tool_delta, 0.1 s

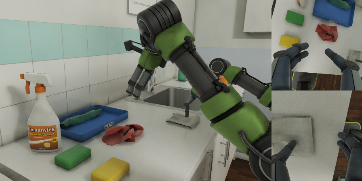R 293 341 922, 3 100 -1, 89 -3 -45, 102, tips 0 -60 146, 12 59 147, -12 59 147. L 9 149 626, -32 88 35, 42 -20 88, 40, tips 0 29 146, 12 -28 146, -12 -28 147. Base. Camera 381, 0 24 97, 100 -1 0

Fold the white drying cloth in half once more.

R500507512497500499503t500499500i500501500m500501500 L500500500500500500501t500500500i500500500m500500500 B500500500
